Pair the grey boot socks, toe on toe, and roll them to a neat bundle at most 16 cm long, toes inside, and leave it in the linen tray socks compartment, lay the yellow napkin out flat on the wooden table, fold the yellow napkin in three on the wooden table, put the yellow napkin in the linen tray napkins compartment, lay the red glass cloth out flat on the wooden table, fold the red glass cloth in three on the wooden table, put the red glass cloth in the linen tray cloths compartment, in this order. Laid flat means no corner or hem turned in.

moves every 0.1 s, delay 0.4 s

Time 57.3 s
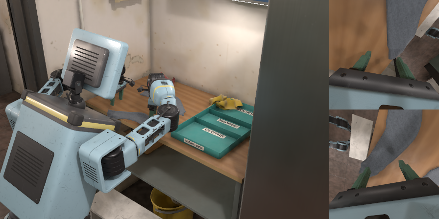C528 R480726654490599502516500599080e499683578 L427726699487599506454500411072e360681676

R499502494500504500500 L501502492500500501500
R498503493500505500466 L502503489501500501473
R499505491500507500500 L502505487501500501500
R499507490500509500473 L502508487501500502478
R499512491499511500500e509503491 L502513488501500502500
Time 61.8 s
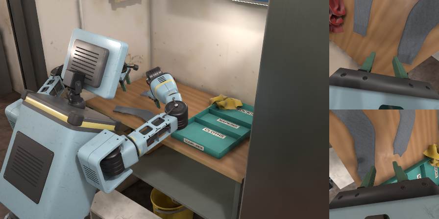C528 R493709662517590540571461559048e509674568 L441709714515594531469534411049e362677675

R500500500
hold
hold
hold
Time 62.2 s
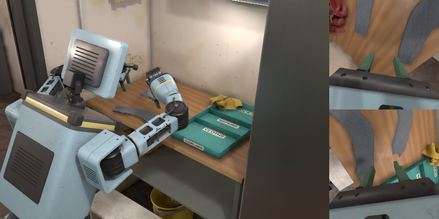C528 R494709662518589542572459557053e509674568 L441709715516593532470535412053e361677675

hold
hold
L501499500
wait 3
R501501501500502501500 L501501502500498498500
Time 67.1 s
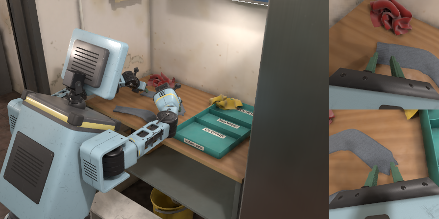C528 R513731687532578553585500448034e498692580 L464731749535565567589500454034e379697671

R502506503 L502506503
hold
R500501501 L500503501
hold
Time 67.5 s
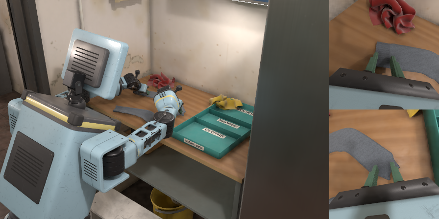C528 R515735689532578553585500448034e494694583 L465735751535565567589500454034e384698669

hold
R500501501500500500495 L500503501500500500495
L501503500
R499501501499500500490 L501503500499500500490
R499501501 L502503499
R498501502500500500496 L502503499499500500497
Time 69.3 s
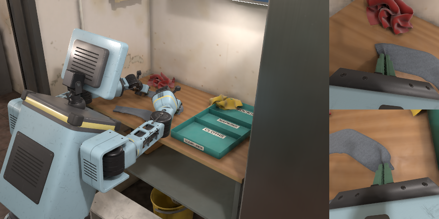C528 R513736691533578554585500448004e491694585 L468736751536565567589500454003e387699667

hold
L501503499e502496498
hold
Le502491500
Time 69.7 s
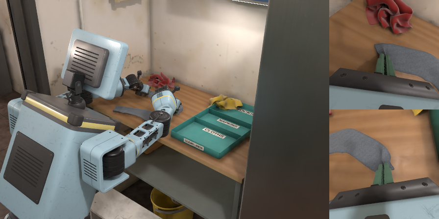C528 R512736691533578554585500448004e490694585 L469736751536565567589500454003e388699667

hold
Le501490500
hold
Le502490500
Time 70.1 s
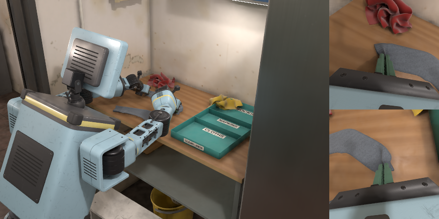C528 R512736692533578554585500448003e490694585 L469736751536565567589500454003e388697667

hold
Le503491499
Le504490498
Le504491498
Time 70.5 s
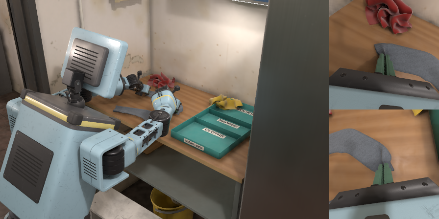C528 R512737692533578554585500448003e489694585 L469736751536565567589500454003e389693667

hold
hold
hold
R500495500 L499497499
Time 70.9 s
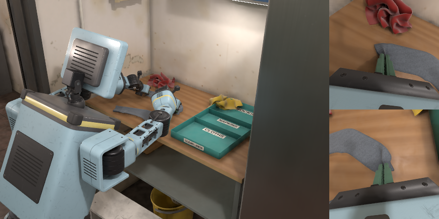C528 R512736692533578554585500448003e490694585 L469736751536565568589500454003e390689666

R500489499 L498490497
R499480497 L496480495
R498475495 L494474492500500500495
R496473491500499500500 L492472488500499500500e482471505
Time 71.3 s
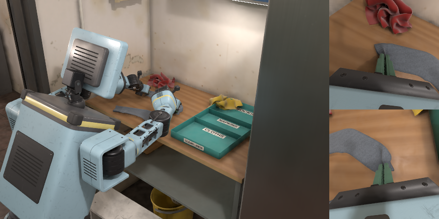C528 R512736692533578554585500448003e490694585 L469736750536565567589500454003e390688666

R494473488500497500500 L489473484499498500500
R493475485500495501500 L486475479499497500500
R491478483500494501500 L485479476500497500500
R490482480499494500500 L484483474500497501500
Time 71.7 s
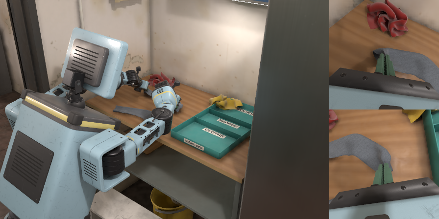C528 R511727690532578554585500448003e492690584 L467727748535565567589500454002e385681668

R489485478499494500500 L483486473499497501500
R488488478500494500500 L482489472499497500500
R488491477500495500500 L482492472500497500500
R489494479500495501500 L483494473500497501500e480494502
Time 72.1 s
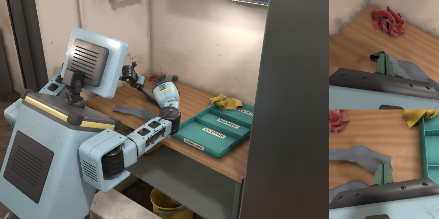C528 R508717683528578556589501454003e501686577 L461717738533565569590499457002e375668670

R490496481500496501500 L484496476500497501500
R492499486499497500500 L488499482499498500500
R494501490499498500500 L492500487
R497501495 L496500493
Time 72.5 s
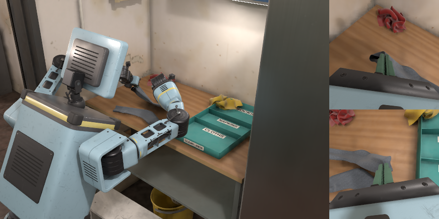C528 R503712673524578558592500462003e509684569 L453712726530565570592500461002e365661670

L499500498
hold
hold
R500500500
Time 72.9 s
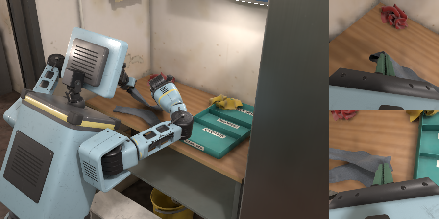C528 R500711668521578559594500466003e513684564 L449711719528565570593499463002e359659671

R500500499 L500500499
R498500497 L498500497
R496500495 L495500494
R494500492 L491500490
R492501489 L489501486e489503502
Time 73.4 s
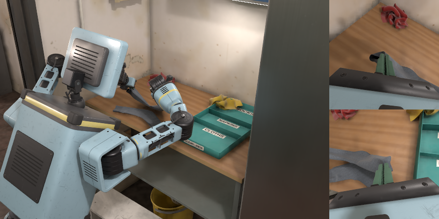C528 R500711667521578558594500466003e514684564 L449711718528566570593499463002e358659671

R490501487e506497492 L488501484e487507503
R490502485 L487503483500499500500
R490503484 L488504484
R489506485 L489506485
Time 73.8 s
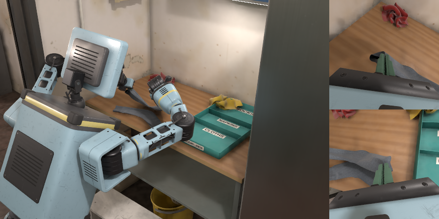C528 R498711665521578559594500466003e514684563 L447711716528565570593499463002e356659671

R490512487 L489512487
R491516489 L491517489
R492519490 L492519490500500501500
R492520490 L493519490500500502500
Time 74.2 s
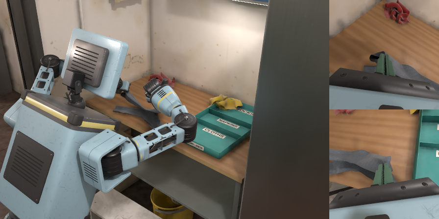C528 R494712659521578559594500466003e517683559 L441712708528565571593499464002e350661672

R493519491 L493519491499500504500
R493518492 L493519492498500506500e506501500
R494517493 L495518493498500506500
R495516494 L496515494498500506500
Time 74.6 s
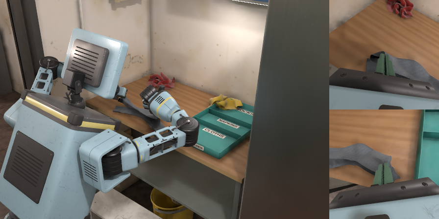C528 R489720653521578559594500466003e519687556 L437720703527565571593500464002e348663673

R497513496 L497512495498500505500
R498509498 L498508497499499503500
L499505499
hold
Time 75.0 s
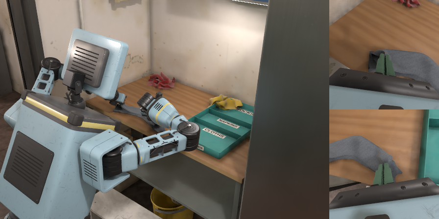C528 R487727650521578559594500466003e520691555 L434727700523568569593506464002e350665673

hold
hold
R500502499 L499501499498500501500
R500504498 L498503499495499501500
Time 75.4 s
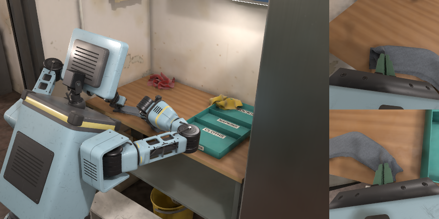C528 R486731648521578559594500465003e520693555 L434731698519571568593510464002e352666673

R499506497 L498505499493497502500
R499507497 L497507498491496503500
R499507497e501501497 L497507497490496503500
R499507497 L497507497491496502500
R499506498 L498506497493497502500
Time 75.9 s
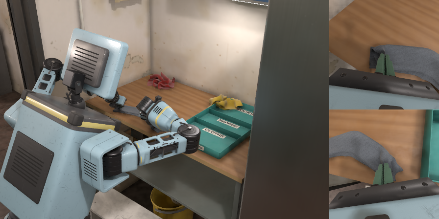C528 R486731648521578558594500466003e520694554 L433731698518572567593510464002e351666673

R500506498500500500505 L498505498494498501515
R501502498 L498502500497499501506
R502500498500500500507 L497501501499499500508
R503500499 L497500501500500500500
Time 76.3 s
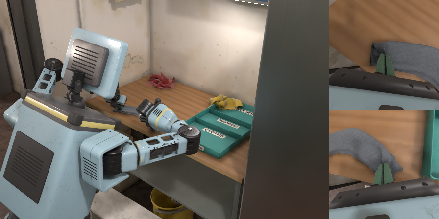C528 R485734647521578559594500466003e520695553 L432734697511582556595508469002e352666674

R504500499500500500507 L497499501500500500513
R504500499 L497499502
R503500499500500500508 L497500502500500500507
R503500499 L496500501
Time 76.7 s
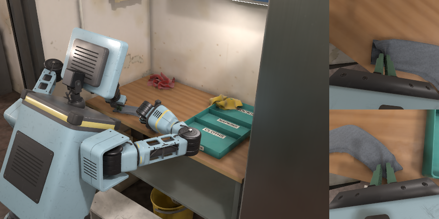C528 R485736646521578559594500466013e521696552 L431736697509585552595508470006e352667674

R503500499500500500507 L496500501500500500507
R503500498 L497500501
R503500498 L498501501
hold
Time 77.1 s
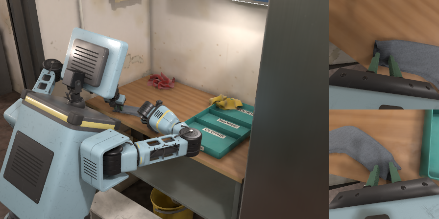C528 R487736645521578559594500466029e521696551 L430735697509585552595508471027e350667674

R501499500 L499499500
R500494500 L500494500499500501500
R501488500500500500505 L500488500497500502505
R501480500 L501481501495499503500e502488496
